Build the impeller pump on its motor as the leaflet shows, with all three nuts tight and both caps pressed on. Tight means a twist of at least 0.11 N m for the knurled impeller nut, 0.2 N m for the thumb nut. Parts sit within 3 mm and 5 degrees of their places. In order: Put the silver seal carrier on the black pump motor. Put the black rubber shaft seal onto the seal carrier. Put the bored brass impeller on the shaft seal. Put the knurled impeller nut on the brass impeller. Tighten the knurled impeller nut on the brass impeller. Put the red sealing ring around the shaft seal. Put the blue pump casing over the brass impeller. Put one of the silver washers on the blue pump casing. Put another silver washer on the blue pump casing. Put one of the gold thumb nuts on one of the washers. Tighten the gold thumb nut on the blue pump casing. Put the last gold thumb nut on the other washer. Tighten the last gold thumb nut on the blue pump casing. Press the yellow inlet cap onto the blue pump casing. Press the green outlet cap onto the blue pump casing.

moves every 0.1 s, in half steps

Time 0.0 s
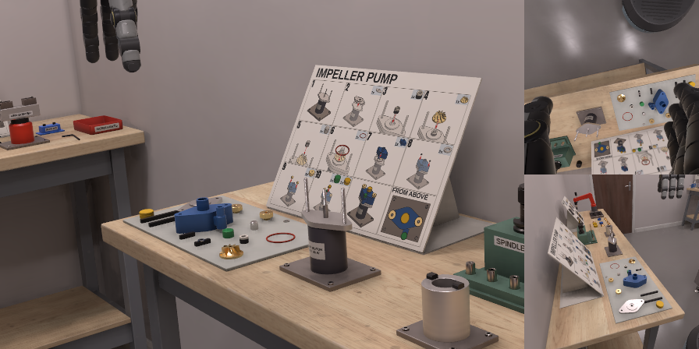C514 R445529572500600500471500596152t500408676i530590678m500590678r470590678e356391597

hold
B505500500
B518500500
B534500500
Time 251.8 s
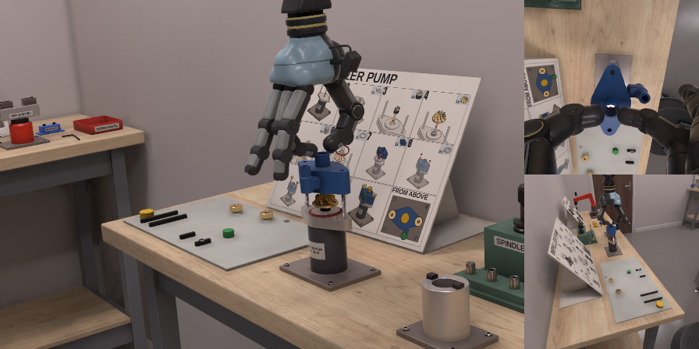C514 R516573571504600497416502446015t500479658i530594676m500517660r470603673e409465541

R500502500
R500502500
hold
R500500502
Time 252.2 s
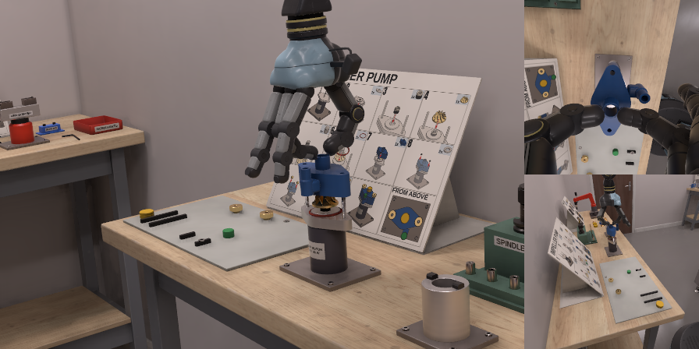C514 R516574571504600497416502446015t500479658i530594676m500517660r470603673e409466541

hold
hold
hold
R500500500
R500502500
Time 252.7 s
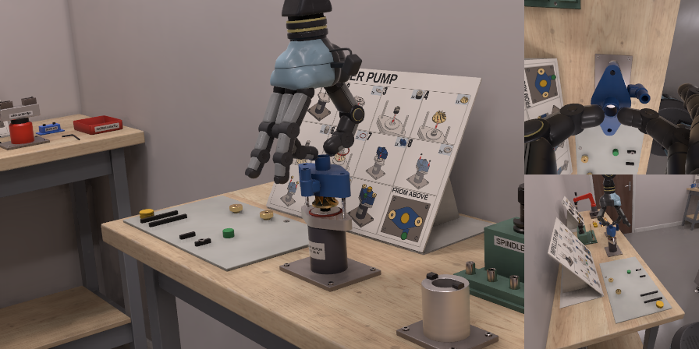C514 R516574571504600497416502446015t500479658i530594676m500517660r470603673e409466541

R500504500
R500504500
R498506502
R498506502
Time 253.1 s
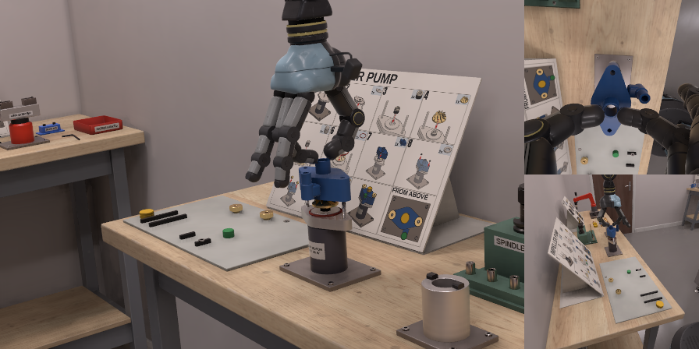C514 R516576571504600497416502446015t500479658i530594676m500517660r470603673e409467541

R500506500
R500504500
R500506500
R498506502
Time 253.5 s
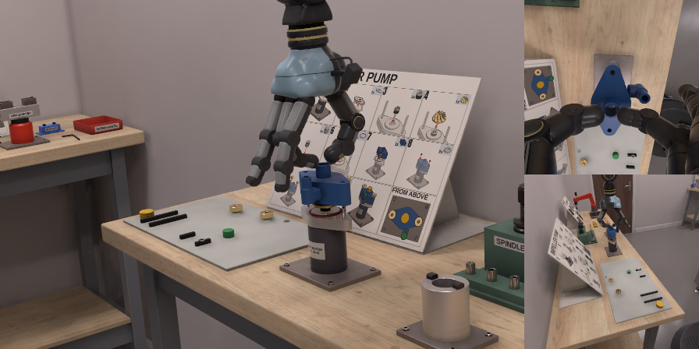C514 R516577571504600497416502446015t500479658i530594676m500517660r470603673e409468541

R500506502
R500506502
R500508500
R500506500
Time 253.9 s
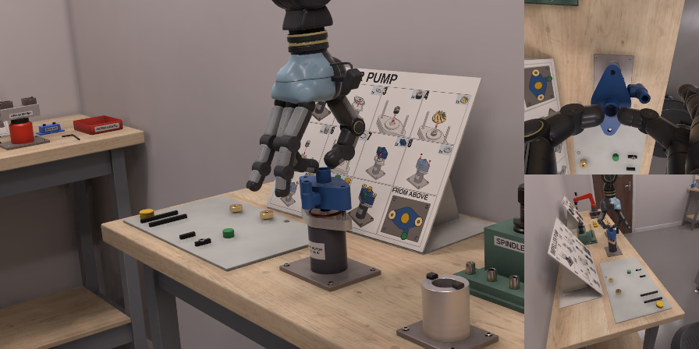C514 R516579571504600497416502446015t500479658i530594676m500517660r470603673e410469541

R500504500
hold
hold
hold
R500500500
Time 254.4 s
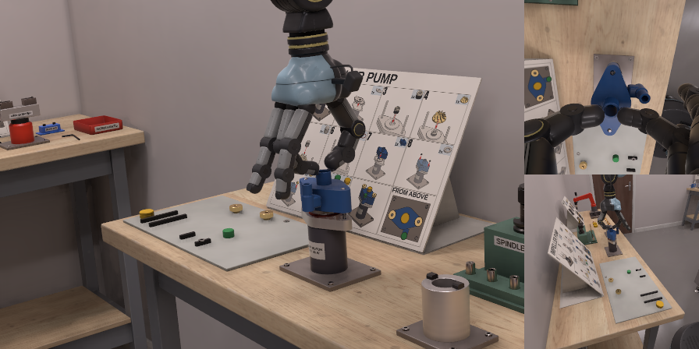C514 R516580571504600497416502446015t500479658i530594676m500517660r470603673e410469541

R500502500
R500502500
R500502500
R500502500
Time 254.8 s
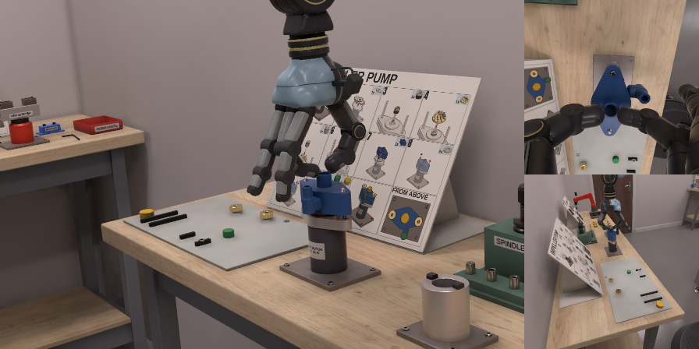C514 R516581571504600497416502446015t500479658i530594676m500517660r470603673e410469540

R498504502
R498504502
R500502502
R500502500
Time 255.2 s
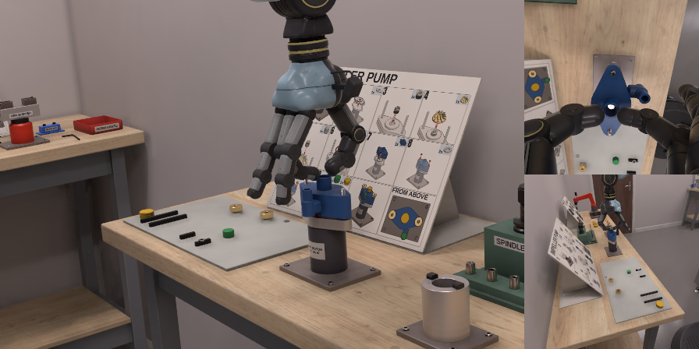C514 R516582571504600497416502446015t500479658i530594676m500517660r470603673e410470540

R500502500
R500504500
R500502500
R500502500
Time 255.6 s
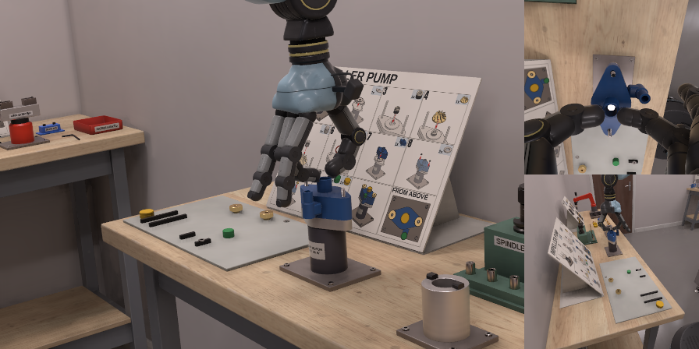C514 R516583571504600497416502446014t500479658i530594676m500517660r470603673e411471540

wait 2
Rt500504498m500493497r500503499
Rt500501500m500499500r500501500
Rt500499500m500501500
hold
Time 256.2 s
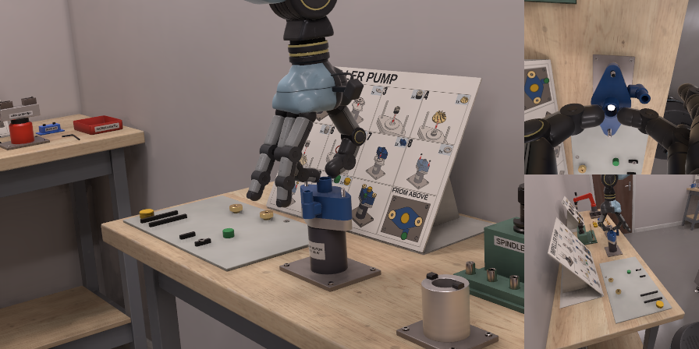C514 R516583571504600497416502446014t500479658i530594676m500517660r470604673e411471540

R498500502t500498500m500502500
Rt500498500i500502499m500502500r500502499
Rt500496500i500510495m500505500r500508495
Rt500497500i500519489r500513491
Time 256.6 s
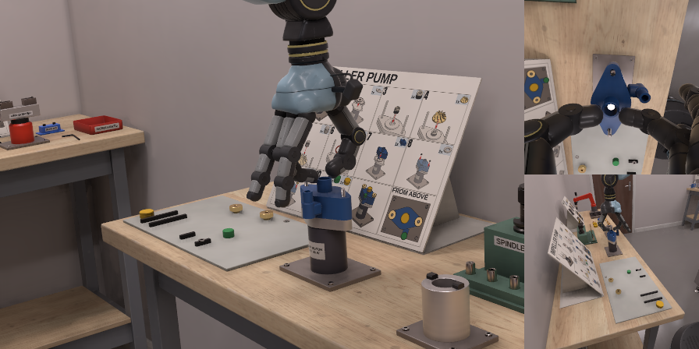C514 R516583571504600497416502446019t500477658i530597674m500520660r470605672e411470540

R500496500502500500500i500518490r500516488
R500490502i500513491r500511491
R500484500502500502500i500510493r500508493
R500480500502500504500i500509493r500506495
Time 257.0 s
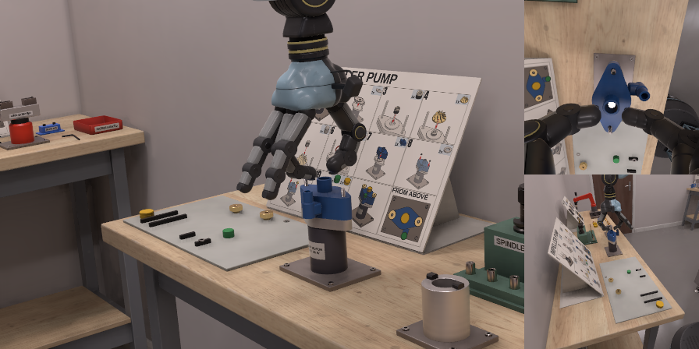C514 R516581571504600498416502446024t500475658i530617663m500523660r470620661e410470540

R500478500503500506500
R500476500i500504497r500502498
R502480500500500504500
R500486500i500501499r500501499
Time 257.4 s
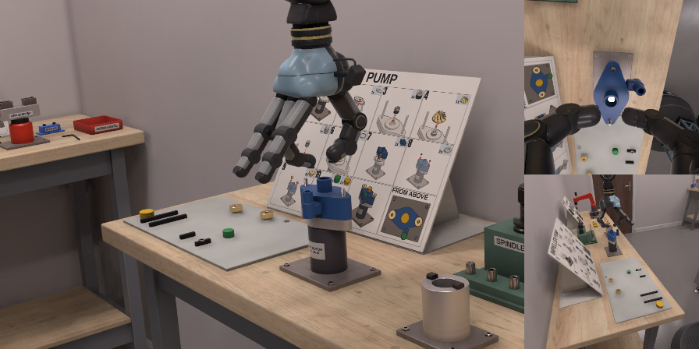C514 R516576571501600500416500446025t500475658i530624657m500523660r470622660e411469541

Rr500504496
R500496500
hold
Rt500501500r500503497
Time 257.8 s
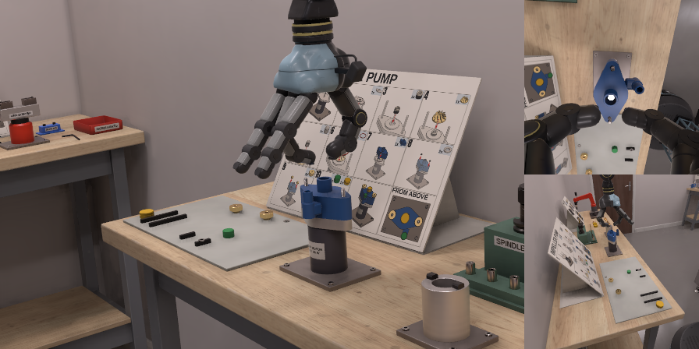C514 R516575571500600500416500446025t500475658i530624657m500523660r470622659e411468541

Rm500499500
R495502511500498500500t500504500m500496500r500503497
R488502525500496500500t500502499m500496499r500503497
R484500542500494500500t500500499m500499500
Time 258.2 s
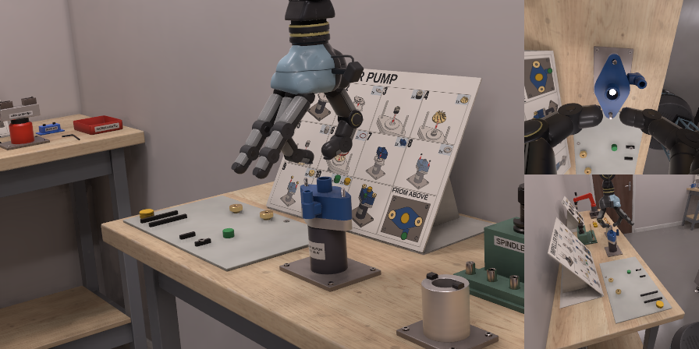C514 R515576574500600500417500444019t500477658i530624657m500519660r470621660e411468541

R479500552500492500500t500502500m500498500
R478502558500490500500t500503499i500499501m500494498r500503497
R478502558500490500500t500499500i500501500m500500501r500504496
R482504558502488500500t500502500m500500501
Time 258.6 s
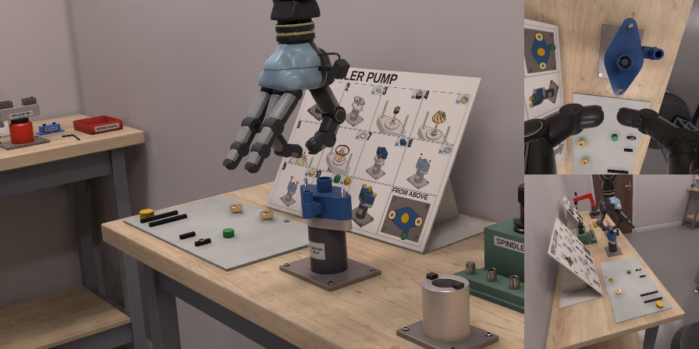C514 R510576587501600499421500439016t500478657i530625657m500517660r470620661e411465543

R483510556502486502500t500504499i500498502m500495498r500503497e511506505
R487520556500484502500t500500501i500498501m500499500r500504497
R493528555500480500500t500501500i500500499m500501500r500505496
R496532557500478500500i500502498
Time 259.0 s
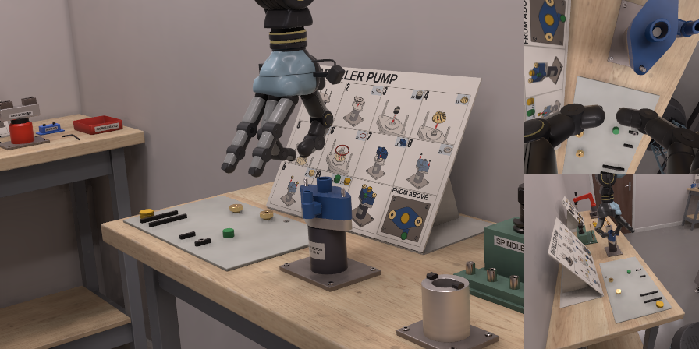C514 R508581598500600500430500429013t500480658i530623658m500516660r470623659e414466545

R491532553500478500500
R489532553500480500500i500501500r500502498
R491532551502480500500
R491532551502478500500
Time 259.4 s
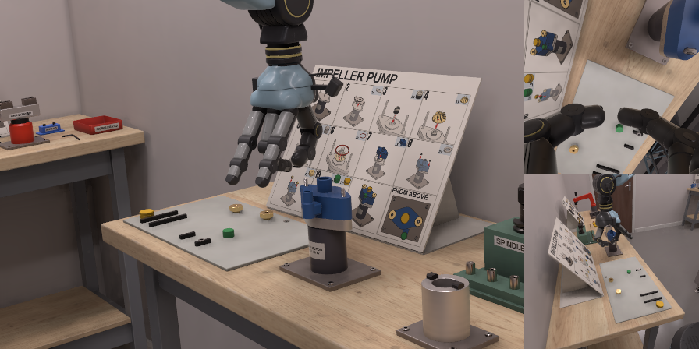C514 R506588609500600500442500419014t500480658i530625656m500517660r470623659e419470548

R493530551500478500500e523526514
R493530553500478500500
R495534553500480500500
R495536551500480500500
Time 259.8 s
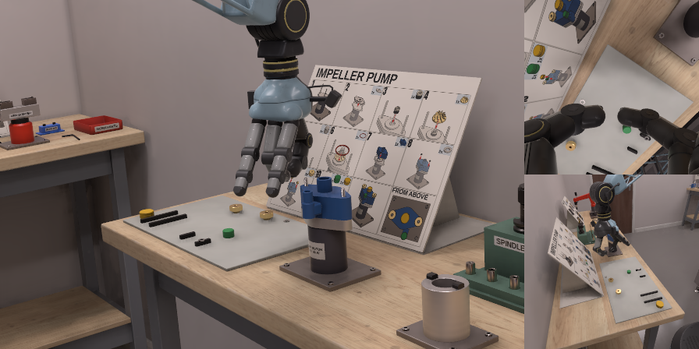C514 R505595620500600500455500411014t500480658i530625657m500517660r470623659e424475552

R493536551500478500500
R491534551500478500500
R491532551500480498500
R491534549500482500500
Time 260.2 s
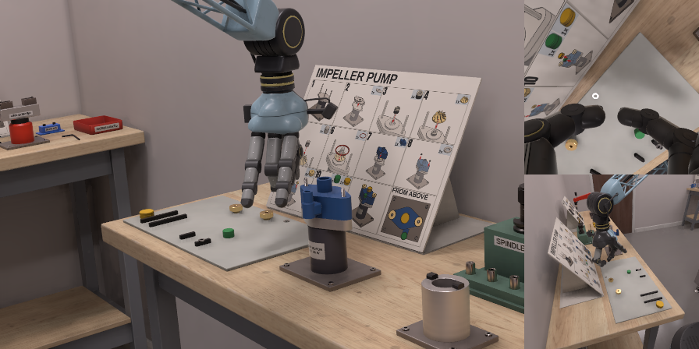C514 R503602631500600500470500405014t500480658i530625657m500517660r470623659e430479557

R494538541500486500500
R499546530
R500552522e517540512
R501548514
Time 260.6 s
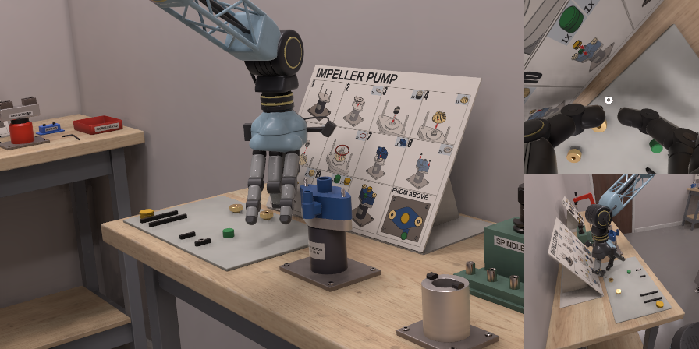C514 R502612637499600500474500403014t500480658i530625657m500517660r470623659e435486561

R500536504
R500518500
R500506500
R500500500
hold
